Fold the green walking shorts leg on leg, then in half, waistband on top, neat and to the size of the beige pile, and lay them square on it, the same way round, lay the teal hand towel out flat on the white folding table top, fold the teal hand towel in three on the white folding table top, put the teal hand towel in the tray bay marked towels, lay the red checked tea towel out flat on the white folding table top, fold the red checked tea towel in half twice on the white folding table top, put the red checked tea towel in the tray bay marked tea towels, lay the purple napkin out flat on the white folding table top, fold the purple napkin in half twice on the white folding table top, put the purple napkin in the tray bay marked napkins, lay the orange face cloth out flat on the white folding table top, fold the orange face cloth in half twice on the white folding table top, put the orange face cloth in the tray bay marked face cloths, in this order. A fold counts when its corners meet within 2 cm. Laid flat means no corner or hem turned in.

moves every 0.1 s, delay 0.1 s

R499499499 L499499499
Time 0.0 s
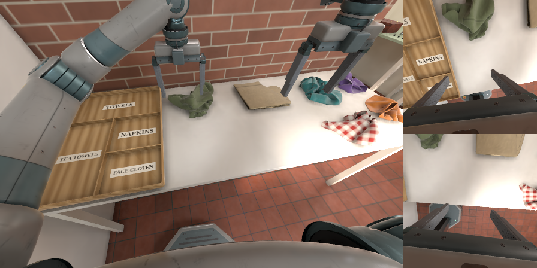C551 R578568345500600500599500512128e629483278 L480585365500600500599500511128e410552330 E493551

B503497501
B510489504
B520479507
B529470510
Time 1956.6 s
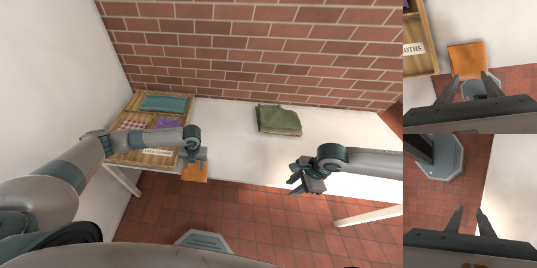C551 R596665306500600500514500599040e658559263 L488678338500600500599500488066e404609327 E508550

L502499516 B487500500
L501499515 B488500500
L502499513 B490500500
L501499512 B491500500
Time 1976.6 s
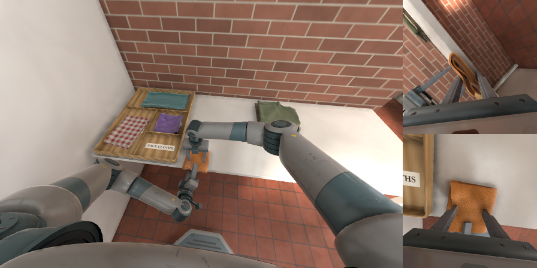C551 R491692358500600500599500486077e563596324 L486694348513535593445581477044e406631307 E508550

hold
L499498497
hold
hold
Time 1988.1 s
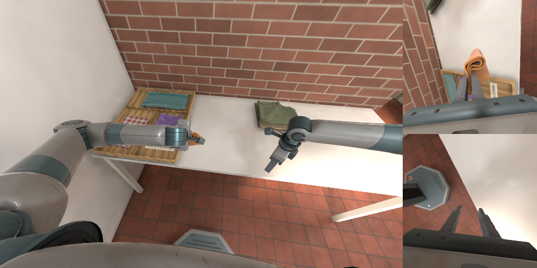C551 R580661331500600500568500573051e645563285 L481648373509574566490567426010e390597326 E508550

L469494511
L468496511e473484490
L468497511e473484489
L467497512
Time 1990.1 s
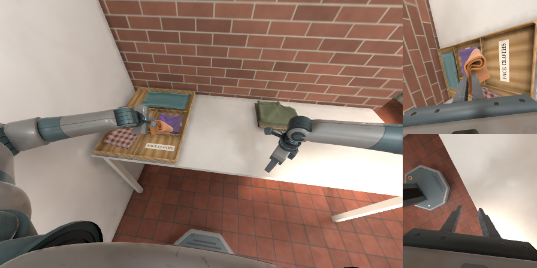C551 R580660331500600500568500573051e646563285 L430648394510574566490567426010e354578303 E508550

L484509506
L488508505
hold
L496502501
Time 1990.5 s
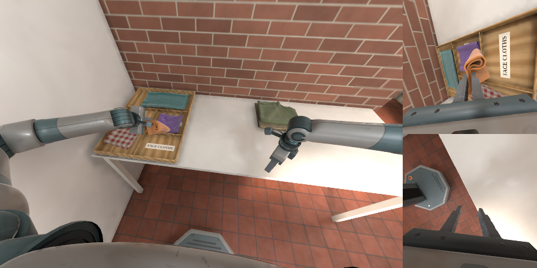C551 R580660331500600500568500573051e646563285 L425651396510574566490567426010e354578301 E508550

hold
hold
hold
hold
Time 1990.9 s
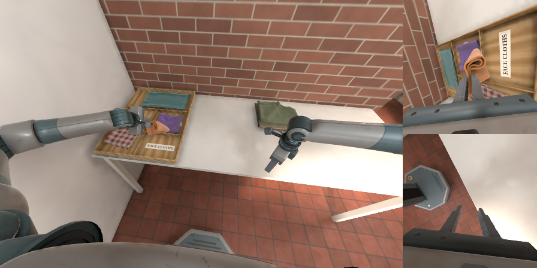C551 R580660331500600500568500573051e646563285 L424652397510574566490567426010e353579301 E508550

hold
L501498498
L502498498
hold
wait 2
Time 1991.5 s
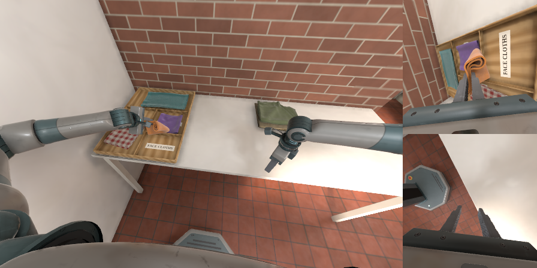C551 R580660331500600500568500573051e646563285 L425652397510574566490567426010e354579301 E508550

hold
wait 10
L500500500500504500500
L500501501500509500500
L501502503500516500500
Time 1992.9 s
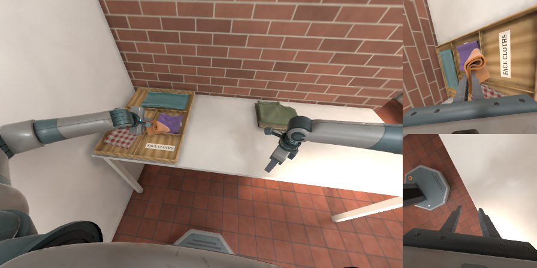C551 R580660331500600500568500573051e646563285 L425652397511574566489567427010e353579301 E508550

L501503503501520500500
L502505503501523499500
L502506502502524499500
L502507502502522499500
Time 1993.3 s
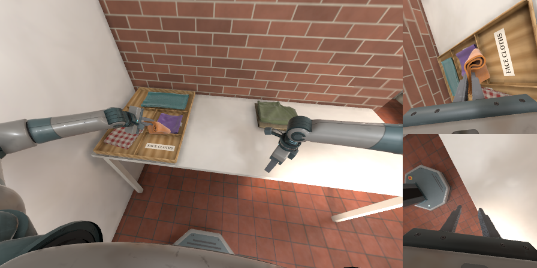C551 R580660331500600500568500573051e646563285 L425654398524574563474568431010e352576299 E508550

L502508501502518499500
L501511501501513500500
L501513501501509500500e504498507
L501516500501506501500e506501508
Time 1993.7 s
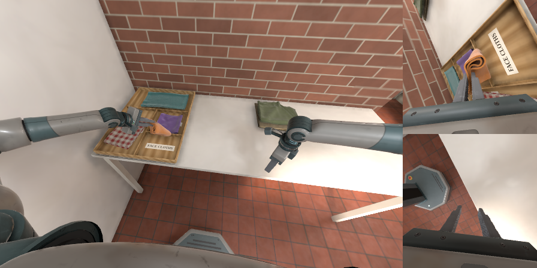C551 R580660331500600500568500573051e646563285 L425657399537573558463569438010e351574299 E508550

L501517499501504501500e506504508
L501516499501503501500e506504507
L501513498501503501500
L500507499
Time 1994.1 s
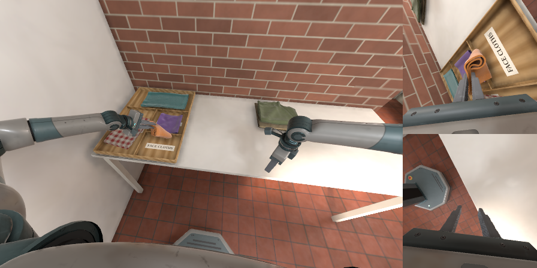C551 R580660331500600500568500573051e646563285 L426662399539572557460569440010e352574301 E508550

hold
hold
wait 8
L501502497
L501505495500500500500
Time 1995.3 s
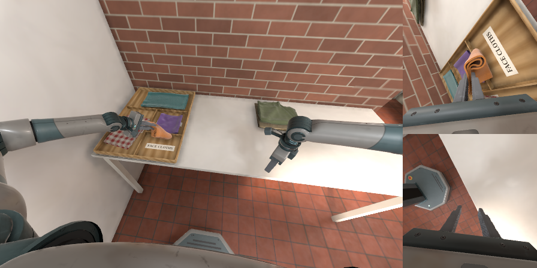C551 R580660331500600500568500573051e646563285 L426664399540572557459569441010e353575301 E508550

L501507493
L500508492500499500500
L499509490500498501500
L499509488500497501500
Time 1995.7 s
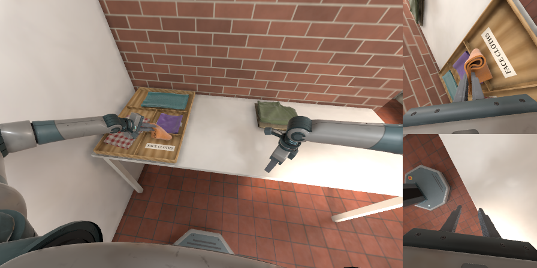C551 R580660331500600500568500573051e646563285 L426667398539572557460569440010e352577300 E508550

L500509485500495501500
L500508483500494501500
L500509481500493501500
L499509481499492501500
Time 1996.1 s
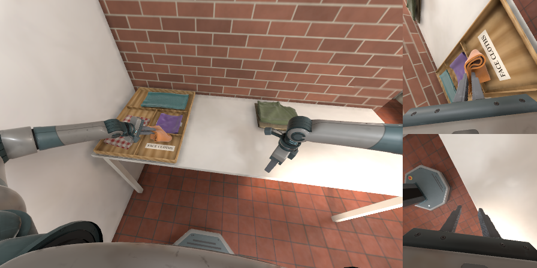C551 R580660331500600500568500573051e646563285 L425669394536573558462569438010e352580298 E508550

L500510481499491501500
L500510482499490501500
L501510482499489501500
L502511482498489500500
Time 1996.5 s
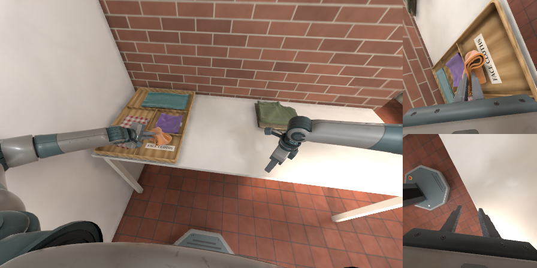C551 R580660331500600500568500573051e646563286 L425673388529573561468568434010e351586293 E508550

L503511482498489500500
L503512482498489500500
L503511484498490501500
L503509488498492501500
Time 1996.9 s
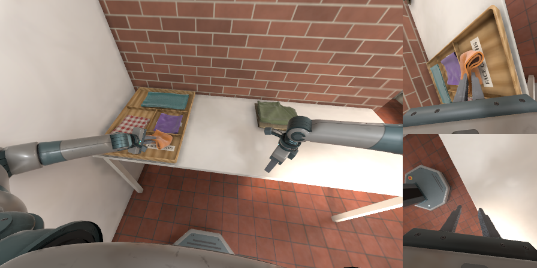C551 R580660331500600500568500573051e646563286 L426676383523575563475567430010e351589292 E508550

L502506492
L501502495499497500500
hold
hold
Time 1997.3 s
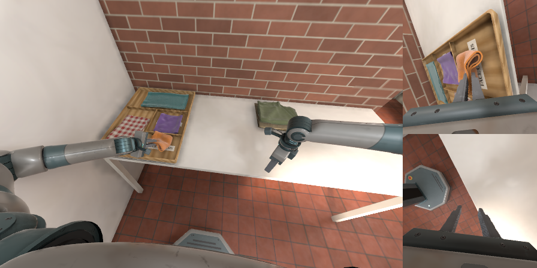C551 R580660331500600500568500573051e646563286 L426679380518576563479565427010e352592291 E508550

L500499499
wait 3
L500502496499498500500
L499505493498497500500
L498509489498496500500
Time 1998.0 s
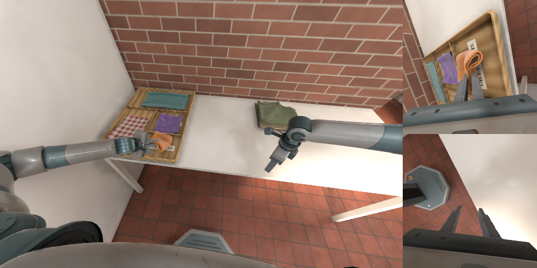C551 R580660331500600500568500573051e646563286 L426679380517576563480565427010e353593291 E508550

L496511487497494500500
L497512486497493500500
L497512486496493501500
L497512486496494501500
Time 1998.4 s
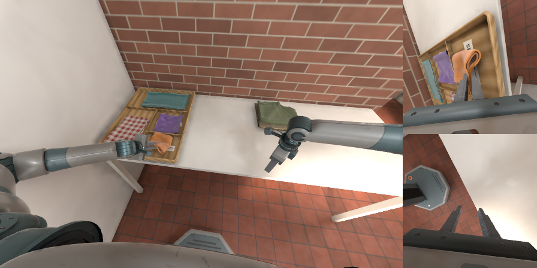C551 R580660331500600500568500573051e646563286 L425682377514577562483564425010e353594290 E508550

L497510488496494501500
L495509489496495501500
L493509489496495501500
L492508490495496500500
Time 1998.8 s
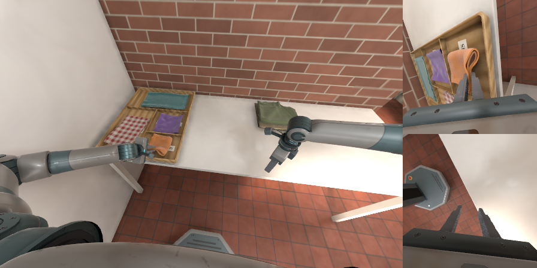C551 R580660331500600500568500573051e646563286 L424686373510580560487561421010e354596290 E508550

L492508492495496500500
L492507494495497500500
L493507495496497501500
L494506496496498501500
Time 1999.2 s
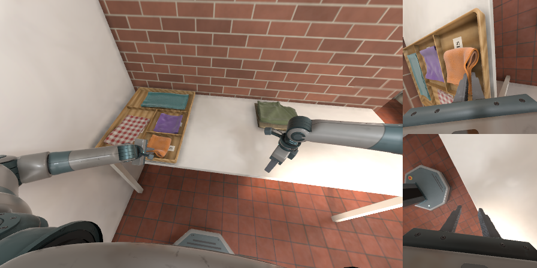C551 R580660331500600500568500573051e646563286 L422689371507582556490557418010e354596290 E508550

L495504497
L496503498497498500500
hold
L498502498498499500500
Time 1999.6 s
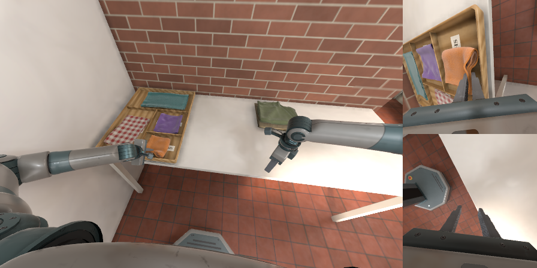C551 R580660331500600500568500573051e646563286 L421690371506584555491555417010e353596290 E508550

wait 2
L498502498499500500504
hold
L498502499500500500514
L499501500
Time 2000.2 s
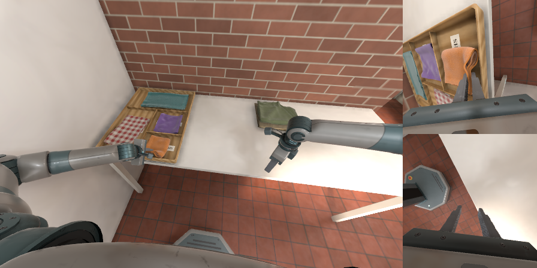C551 R580660331500600500568500573051e646563286 L420690371506584554491555417011e353596290 E508550

L500498502500500500494
L501497502
L501496503500500500503
L501497503
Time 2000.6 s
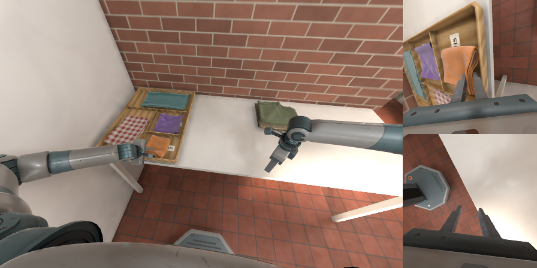C551 R580660331500600500568500573051e646563286 L420690371506584554492554417019e354596290 E508550

L501496504500500500507
L501495502
L501494500
L500492496
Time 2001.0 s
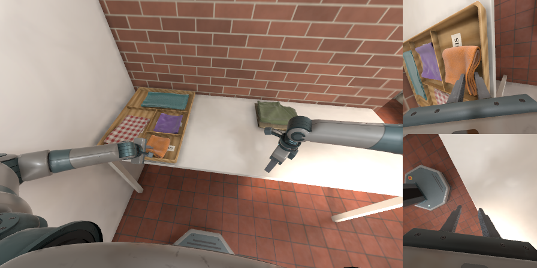C551 R580660331500600500568500573051e646563286 L420690372506584554491554416028e354596291 E508550

L500490494
L499489493
L499488492
L499488491
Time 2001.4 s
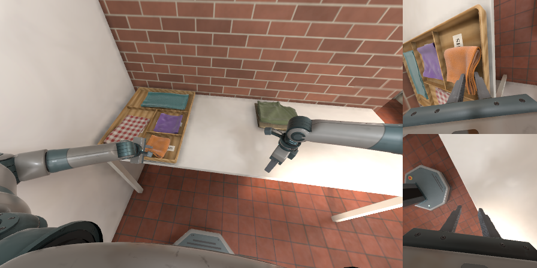C551 R580660331500600500568500573051e646563286 L420687371506584554492554416028e352594290 E508550

L500487491500500500504
L499485491
L500481490
L500474489
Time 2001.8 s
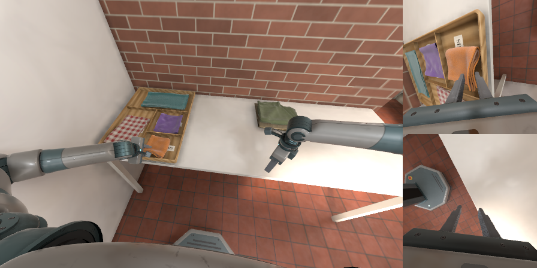C551 R580660331500600500568500573051e646563286 L420683369506584554492554416032e351592289 E508550

L500468489
L500467491
L500472492
L500481495
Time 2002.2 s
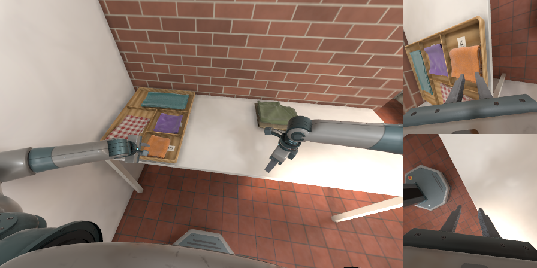C551 R580660331500600500568500573051e646563286 L420675366506584554492554416032e348588287 E508550

hold
hold
hold
hold
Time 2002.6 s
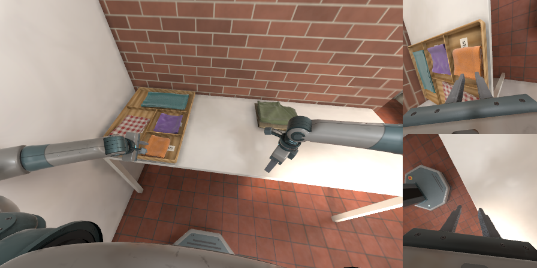C551 R580660331500600500568500573051e646563286 L420670365506584554492554416032e347586286 E508550

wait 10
L501502501496500501500
L502505502492500501500
L503509504487501502500
L504511504484501502500e515500526
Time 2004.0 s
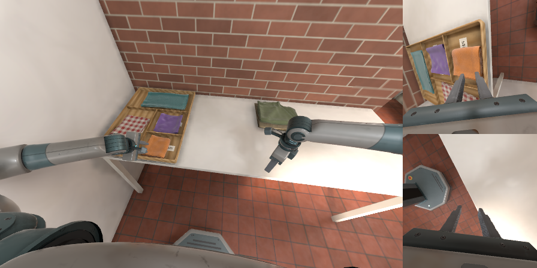C551 R580660331500600500568500573051e646563286 L420671365505586551491552415032e348586288 E508550

L503512504481501503500
L503512504480501502500
L503512503479501503500
L503512503479501502500
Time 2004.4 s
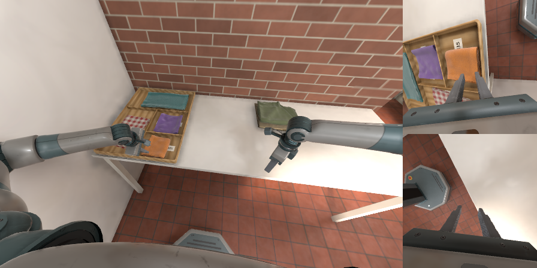C551 R580661331500600500568500573051e646563286 L421676367503595532489532406032e354586298 E508550

L504511502479501502500
L503511502480501502500
L504509501483501502500
L503507501486501502500
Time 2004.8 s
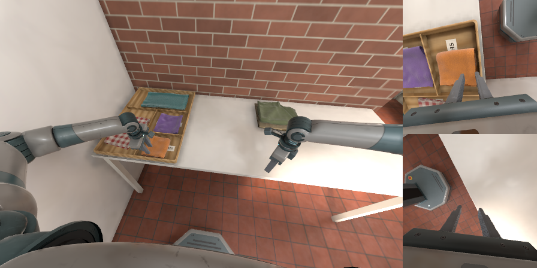C551 R580661331500600500568500573051e646563286 L421680368502599512488513402032e360588305 E508550

hold
L501501500
hold
hold
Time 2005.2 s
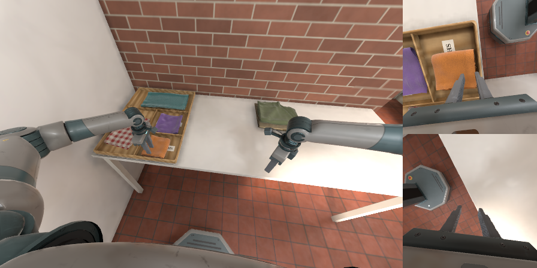C551 R580661331500600500568500573051e646563285 L422682368500600500487500401032e364589309 E508550

hold
hold
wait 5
L494499506500501500510
L489499513499501500527
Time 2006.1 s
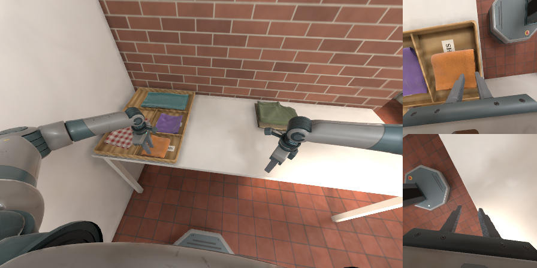C551 R580661331500600500568500573051e646563285 L422682368500600500487500401040e365589310 E508550

L483499522
L479500527499501500517
L478501529
L478503527499501500512
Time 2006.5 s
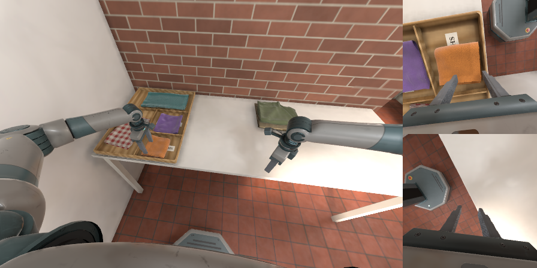C551 R580661331500600500568500573051e646563285 L417682375500600499486499401076e366589311 E508550

L480504521
L483505515499501501500
L486507509
L488510505499501501500
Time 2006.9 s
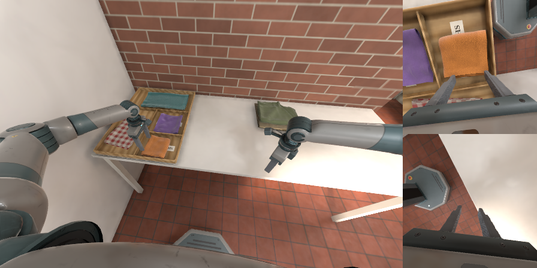C551 R580661331500600500568500573051e646563285 L411684382500600497485497401088e369589314 E508550

L491511503
L494510502499500500500
hold
hold
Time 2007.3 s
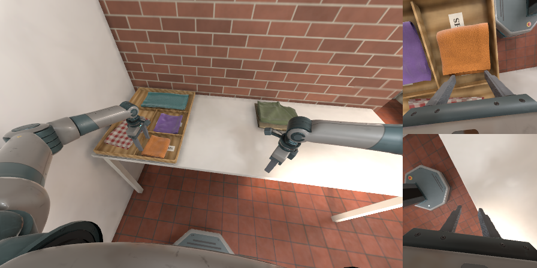C551 R580661331500600500568500573051e646563285 L408687383500600496484496401088e371591315 E508550

hold
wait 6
L500503499499499500504
L499507500498498501500
L499510500
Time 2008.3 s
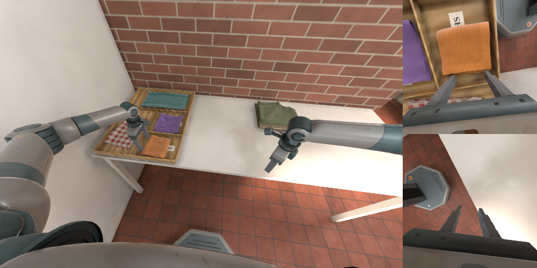C551 R580661331500600500568500573051e646563285 L408688383500600496484496401088e371591315 E508550

L499511500498498501500
L499510499498499500504
L498509499499499500504
L499507499500500500497
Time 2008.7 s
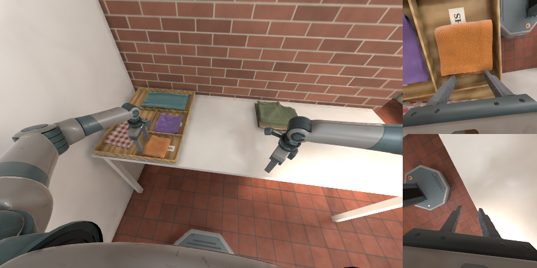C551 R580661331500600500568500573051e646563285 L408691383499600493486493401092e373593316 E508550

L499506499501500500500
L499506499502500500500
L499506499502500500500
hold
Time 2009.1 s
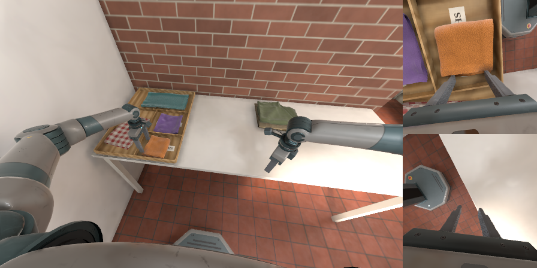C551 R580661331500600500568500573051e645563286 L407692384500600495486495401089e373594316 E508550

hold
hold
L499505497500500501504
L499504496500500501507
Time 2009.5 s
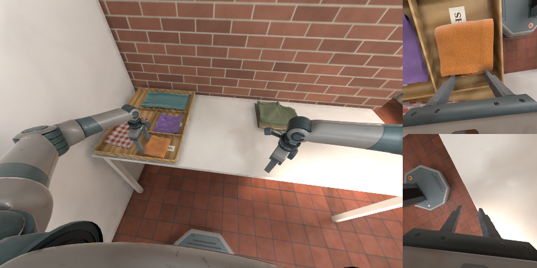C551 R580661331500600500568500573051e645563286 L407692384500600496486496401092e373594316 E508550

hold
L499503495
L500504494
hold
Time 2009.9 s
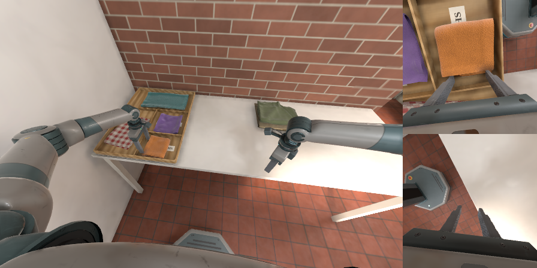C551 R580661331500600500568500573051e646563286 L407692384500600496487496401096e372594315 E508550

hold
L499503496500500500505
hold
L499503496500500500497
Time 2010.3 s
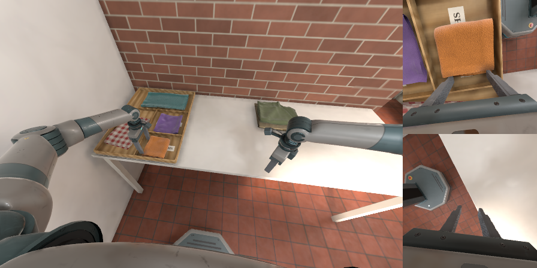C551 R580661331500600500568500573051e646563286 L408693383500600496487496401100e372594315 E508550

hold
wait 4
L499502497498500501500
L499500497496500501504
L500498497495500501500
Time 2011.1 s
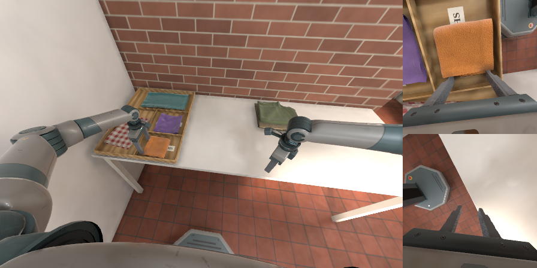C551 R580661331500600500568500573051e646563286 L408692383500600495487495401097e372594315 E508550

L500496497494500501497
L500493498497500501500
L499490498499500501500e500494504
L499487499503500500500e492491499
